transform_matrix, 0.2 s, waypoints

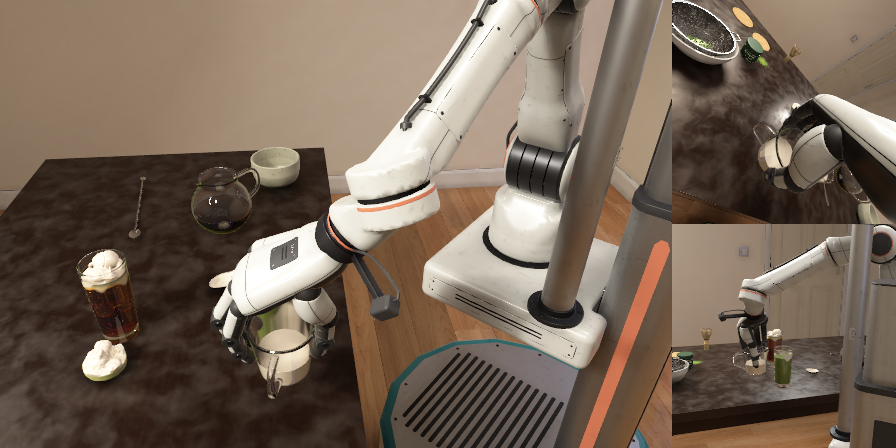R 164 570 129, 14 -15 -98, 74 67 0, 72, tips 24 19 177, 30 111 178, 6 113 178, -18 105 173, -39 109 155. Camera -242 927 671, 55 -64 -54, -76 -65 -1
matrix: -0.654 0.744 0.138 0.164 0.728 0.669 -0.153 0.570 -0.206 0.000 -0.978 0.129; gripper: 0.072; thumb: 0.024 0.019 0.177; index: 0.030 0.111 0.178; middle: 0.006 0.113 0.178; ring: -0.018 0.105 0.173; little: -0.039 0.109 0.155

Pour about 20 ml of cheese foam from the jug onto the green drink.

matrix: -0.746 0.650 0.146 0.171 0.638 0.760 -0.122 0.562 -0.190 0.002 -0.982 0.159; gripper: 0.058; thumb: 0.024 0.059 0.169; index: 0.029 0.089 0.175; middle: 0.006 0.099 0.175; ring: -0.017 0.103 0.172
